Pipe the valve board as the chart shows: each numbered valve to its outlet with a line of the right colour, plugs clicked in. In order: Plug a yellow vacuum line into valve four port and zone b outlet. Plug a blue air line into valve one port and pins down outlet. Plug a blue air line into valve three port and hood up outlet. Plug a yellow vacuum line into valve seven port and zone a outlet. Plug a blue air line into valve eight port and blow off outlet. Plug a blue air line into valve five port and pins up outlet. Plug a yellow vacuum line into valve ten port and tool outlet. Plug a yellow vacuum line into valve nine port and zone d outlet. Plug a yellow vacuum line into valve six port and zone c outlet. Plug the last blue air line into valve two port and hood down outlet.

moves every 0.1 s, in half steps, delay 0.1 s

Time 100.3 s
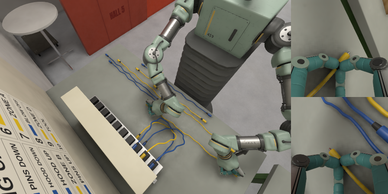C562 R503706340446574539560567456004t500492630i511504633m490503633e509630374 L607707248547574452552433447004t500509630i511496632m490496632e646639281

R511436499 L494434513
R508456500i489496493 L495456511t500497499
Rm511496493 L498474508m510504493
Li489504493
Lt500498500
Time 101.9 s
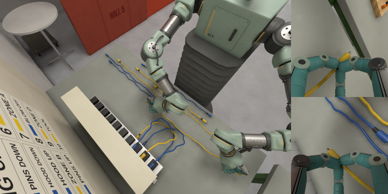C562 R505697339446574539560567456002t500493629i510503633m491503633e507621372 L606697249547574452552433447003t500507629i510496633m490496633e646632279

R501494504500498500500 L497492505500504500500
R501490504500492500500t500503499 L493484511500510500500
R502480507500482500500 L485468519500522500500
R504472507498468499500 L474450526500536500500
R506460508498454499500m511496492e469484523 L462428535502552501500
R508452510499442498500 L451410543502566501500
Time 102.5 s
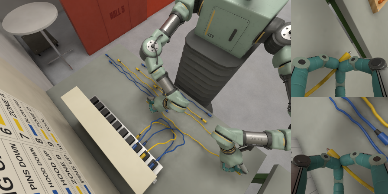C562 R505695340443574535563567461002t500493629i510503633m491503633e506619373 L604693251542574448547433442003t500507629i510496633m490496633e647631279

R508444510499434498500 L442398547502576501500
R510440511499432498500 L439394552502582501500
R510438511499430498500 L436394553502584501500
R508438510501430498500e448492556 L439392552502584501500
R506442510501432498500 L442396549502580501500
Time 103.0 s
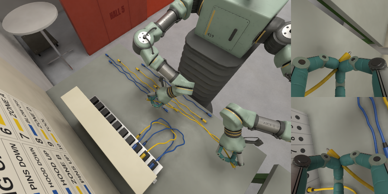C562 R506685340435576507575565491002t500494629i510503633m491503633e497613380 L592675259511576436513435425003t500507629i510496633m490496633e652625277

R504448509501438498500 L447402544502572501500
R504456509500450500500 L457420538502560501500
R502466507500464500500 L468440529500544500500
R502478507500478500500 L480462520500528500500
Ri489496492 L489480511e500504500
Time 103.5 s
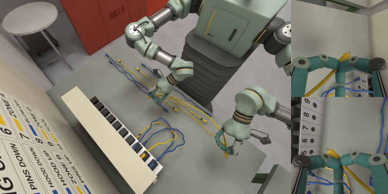C562 R507675341438576482573565522002t500494629i510503633m491503633e488613391 L581658267481576438478436427003t500507629i510496633m490496633e657619277

hold
hold
hold
hold
B500499500
